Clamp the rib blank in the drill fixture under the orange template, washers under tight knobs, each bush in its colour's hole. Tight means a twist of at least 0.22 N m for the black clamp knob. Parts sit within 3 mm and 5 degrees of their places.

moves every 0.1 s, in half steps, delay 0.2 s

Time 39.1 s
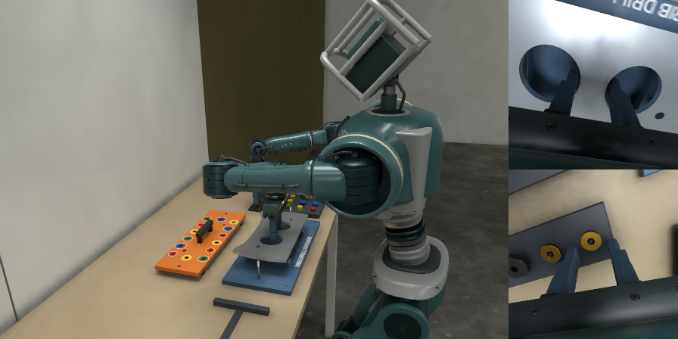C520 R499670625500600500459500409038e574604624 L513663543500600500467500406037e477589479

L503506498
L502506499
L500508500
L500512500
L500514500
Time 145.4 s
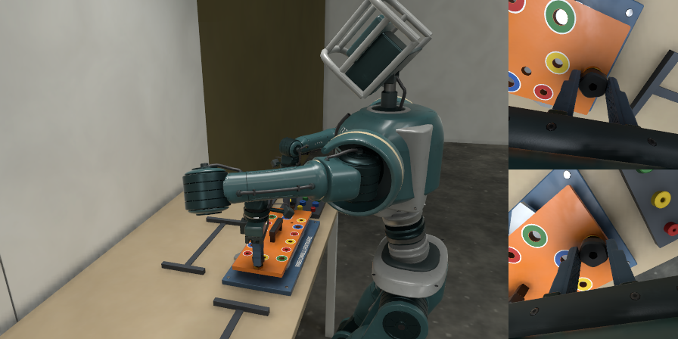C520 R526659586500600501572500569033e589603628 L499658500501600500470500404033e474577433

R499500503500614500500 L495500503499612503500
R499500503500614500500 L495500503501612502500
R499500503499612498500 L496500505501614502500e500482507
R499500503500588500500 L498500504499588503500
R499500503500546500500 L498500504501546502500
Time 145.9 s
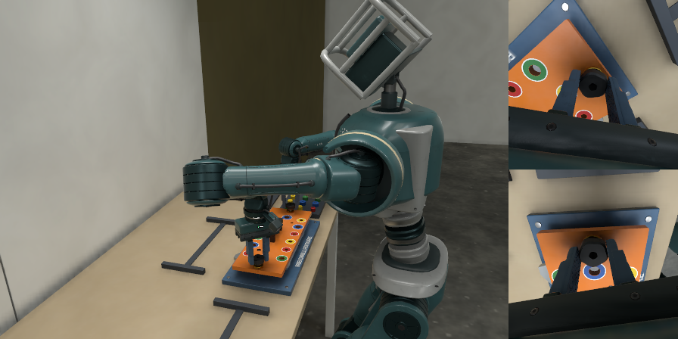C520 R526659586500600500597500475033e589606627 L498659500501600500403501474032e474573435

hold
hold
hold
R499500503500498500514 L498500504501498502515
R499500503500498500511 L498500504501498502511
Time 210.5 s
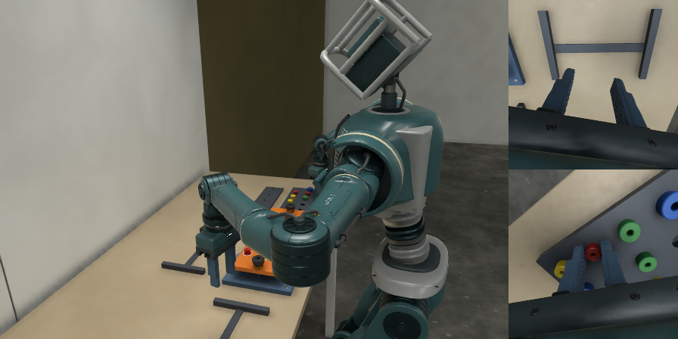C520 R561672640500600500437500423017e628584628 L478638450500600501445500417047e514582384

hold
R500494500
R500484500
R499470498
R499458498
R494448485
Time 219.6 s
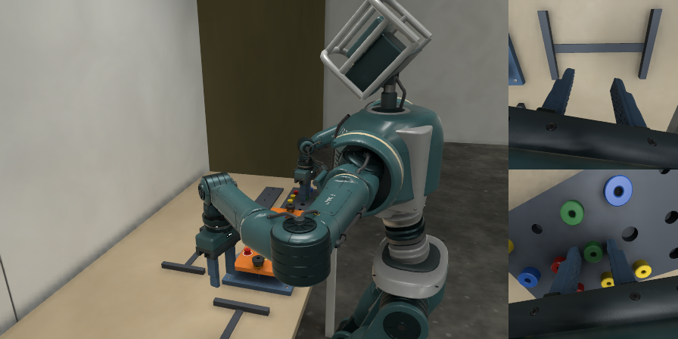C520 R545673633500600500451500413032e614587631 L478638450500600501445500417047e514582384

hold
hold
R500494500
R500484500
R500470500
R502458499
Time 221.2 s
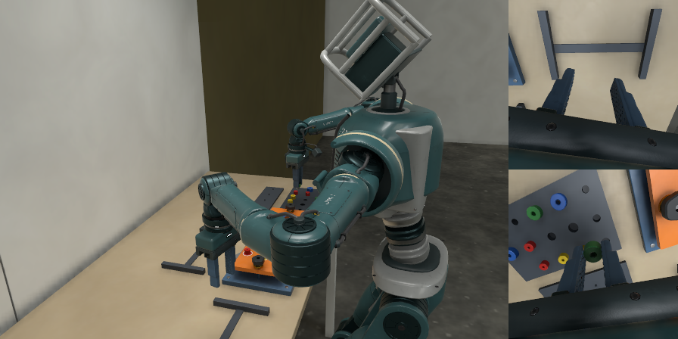C520 R534650612501600500454501411021e606584632 L478638450500600500445500417047e514582384

R450500406498496501500e408510489
R450502406498494501500
R449500407500494500500
R449500407500494500500
R449500407500494500500
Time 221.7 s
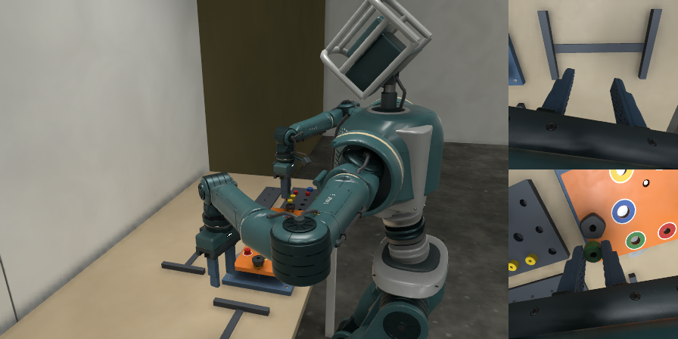C520 R521650587500600500458500409021e582586630 L478638450500600501445500417047e514581384

R450500409500494500500
R449500407
R449500407498496501500
R450504406498494501500
R451510411498494501500
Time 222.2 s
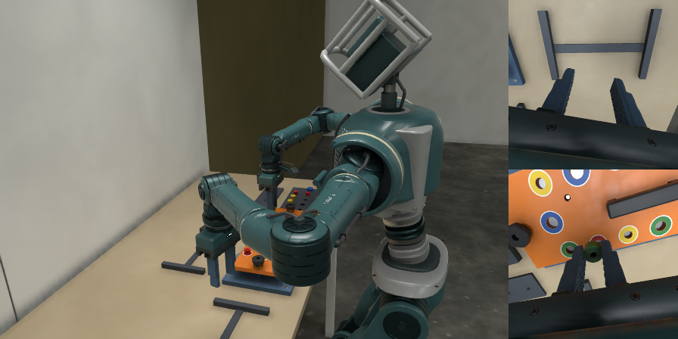C520 R508650562501600501463501407021e557589619 L478638450500600500445500417047e514581384

R461528428500496500500
R475548457
R490546483
R498524497
hold
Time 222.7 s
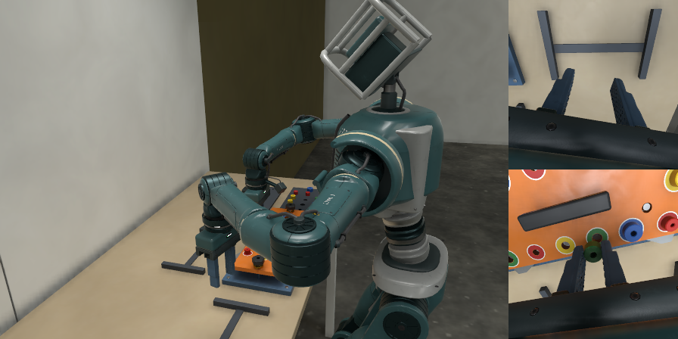C520 R497656542501600500466501406021e541594603 L478638450500600501445500417047e514581384

hold
hold
R498502501
R498504501
R500508500
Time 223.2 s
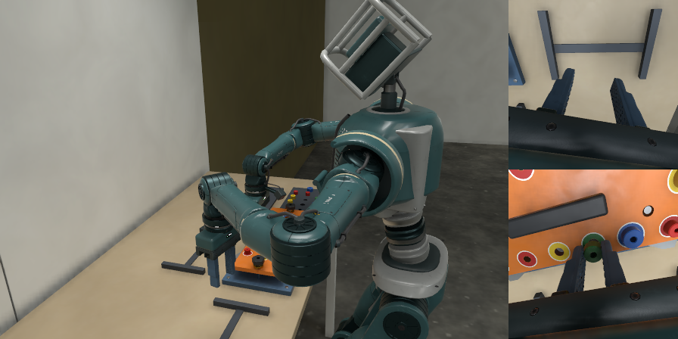C520 R497659542501600500466500406021e541595603 L478638450500600501445500417047e514581384

R500512500
R500516500
R500518500
R500512500
hold
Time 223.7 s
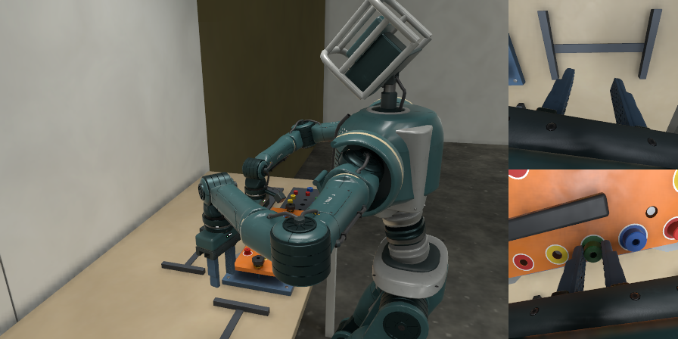C520 R497662542501600500466500406021e541596602 L478638450500600501445500417047e514581384

hold
R500502500500500500515
R500502500500500500512
hold
hold
R500486500
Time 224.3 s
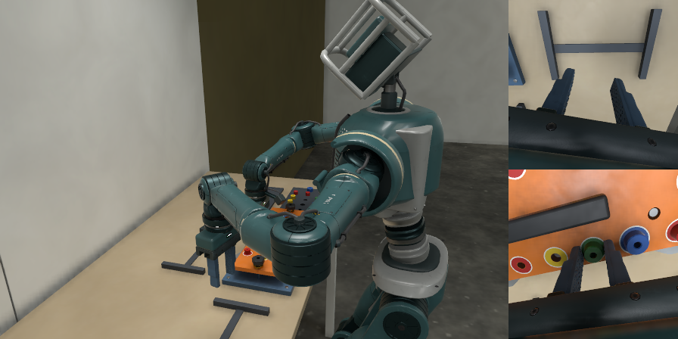C520 R497663542501600500466500406031e541597602 L478638450500600501445500417047e514581384

R500464500
R507460519
R522478554
R534496582
R538504594
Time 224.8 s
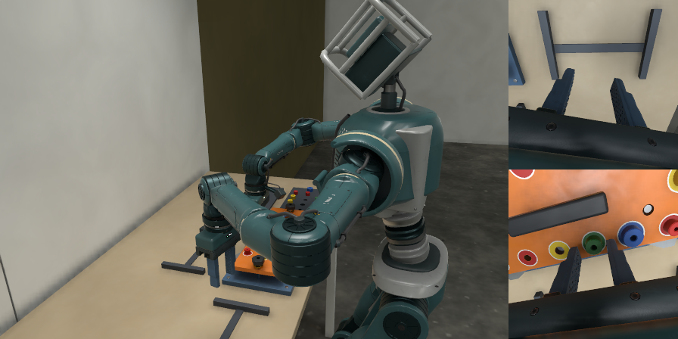C520 R497658543500600500466500406033e541595604 L478638450500600501445500417047e514581384

R539506595
R540508597500500500500
R540508597
R538508598
R538506598e583484540
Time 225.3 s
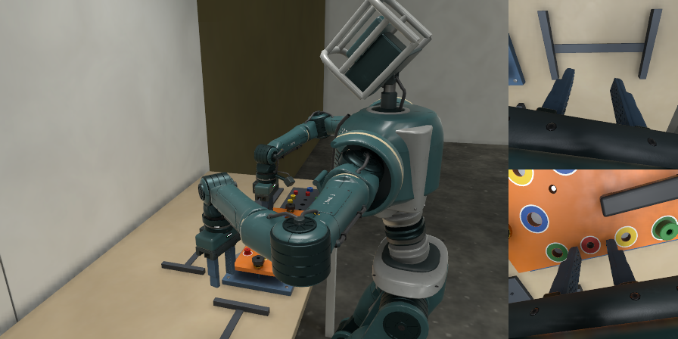C520 R507658567500600500466500406033e559593620 L478638450500600501445501417047e514581383

R538506598500500500500e578482531
R537506596
R537506596
R537508596
R537506596
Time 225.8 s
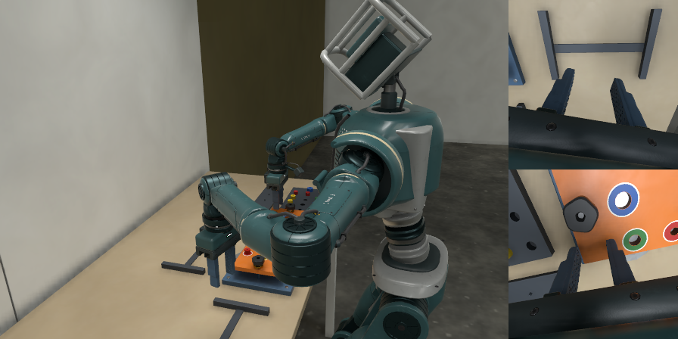C520 R517660592500600500467500406033e580589630 L478638450500600501445500417047e514581383

R537508596
R538508598501500502500
R534516582
R522532554
R509534527500500500500
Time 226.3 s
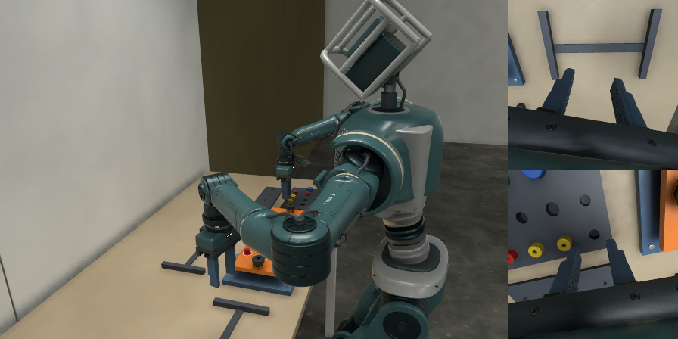C520 R527662618500600500467500406033e598588632 L478638450500600501445500417047e514581383

R502520511
hold
hold
hold
R500510500
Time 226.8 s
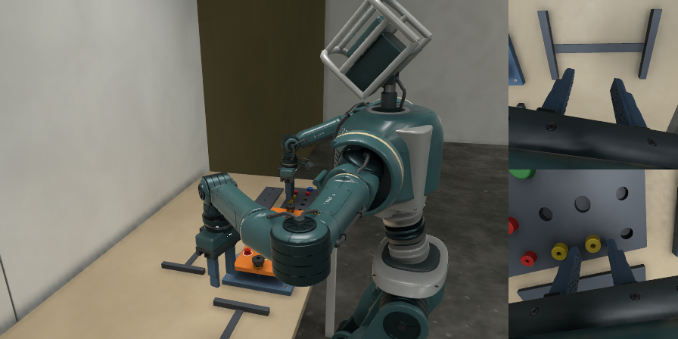C520 R530667626500600500467500406033e601589632 L478638450500600501445500417047e514581384

R500520500
R502526499
R499522498
R500514500
hold
hold
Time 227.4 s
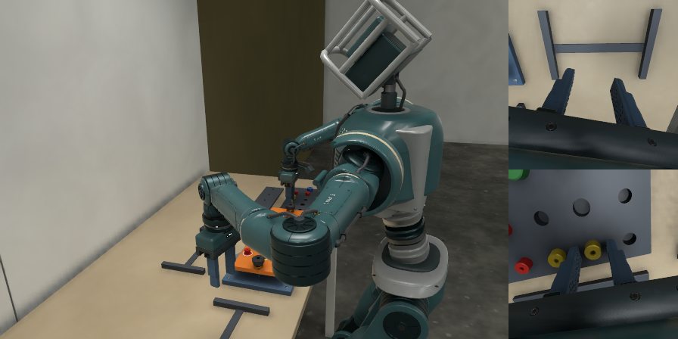C520 R530672626500600500467500406033e600590632 L478638450500600501445500417047e514581384

hold
R500500500500500500475
hold
hold
hold
hold
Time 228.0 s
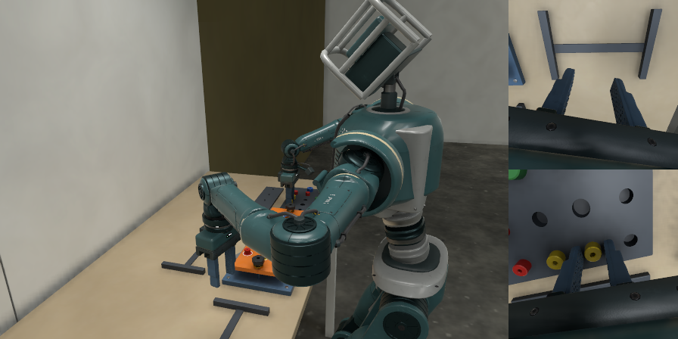C520 R530673626500600500467500406023e600590632 L478638450500600501445500417047e514581384

hold
R499498498
R499490498
R500478500
R500462500
R501448497
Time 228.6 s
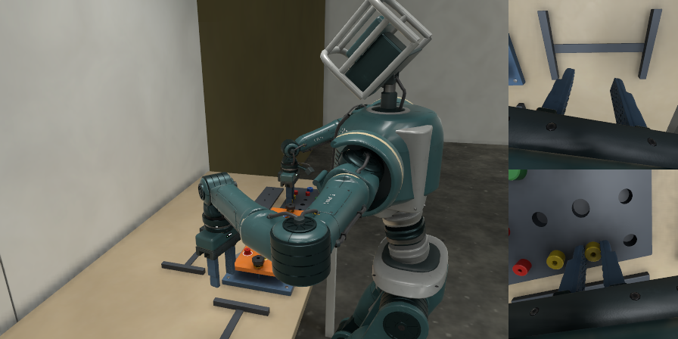C520 R530672626500600500467500406019e600590632 L478638450500600501445500417047e514581384

R499426491
R500414479e508470502
R495426447
R494454418
R492480398
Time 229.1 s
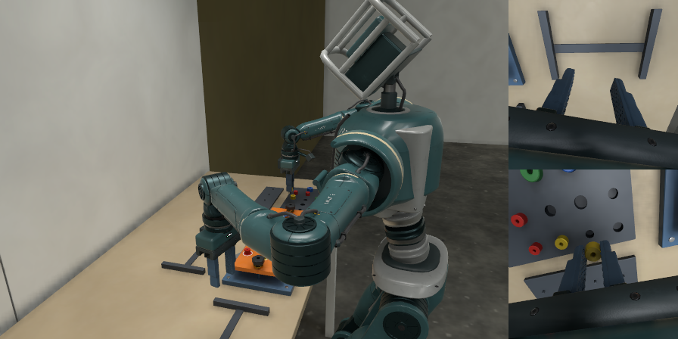C520 R529656624500600500467500406019e603585633 L478638450500600501445500417047e514581384

R490494395499500498500
R492502394
R491502392
R491500392e429506490
R490500395e422504485
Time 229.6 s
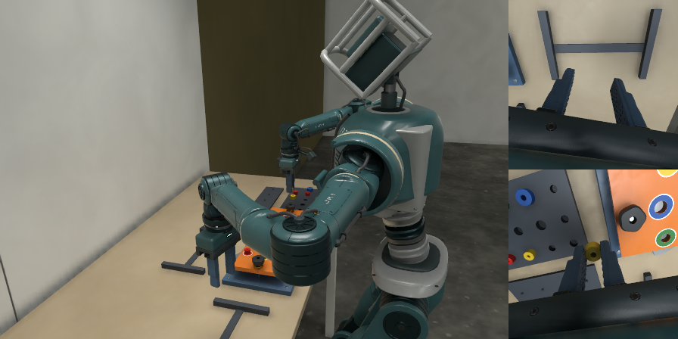C520 R527650599500600500466500406019e594585632 L478638450500600501445500417047e514581384

R490500395500498500500e416508479
R492500394e409508470
R491500392500500500500e405510463
R489502393
R490500395
